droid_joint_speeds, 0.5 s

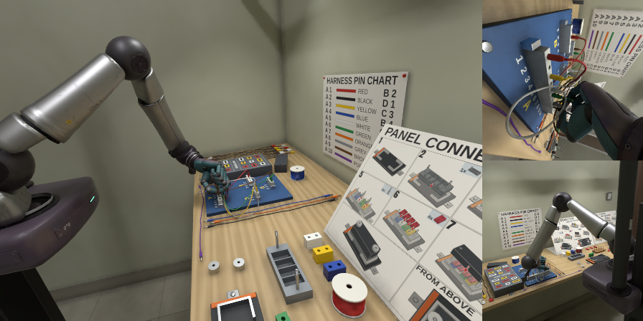R joints -28 59 25 97 -89 85 85, 485 165 57, 0 -83 -56, 100 0 0, 0, tips 17 39 106, 19 54 109, 7 46 63, -10 43 55, -22 42 50. Torso joints 662. Base. Camera 482 -495 405, 13 93 -35, 98 -18 -12

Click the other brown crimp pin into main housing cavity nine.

[0.00, 0.00, 0.00, 0.01, 0.00, 0.00, 0.01, 1.00, 0.000, 0.000, 0.000, 0.000, 0.000, 0.000, 0.000, 0.000, 0.000, 0.000, 0.000, 0.000, 0.000, 0.000, 0.000, 0.000, 0.000, 0.000, 0.000]
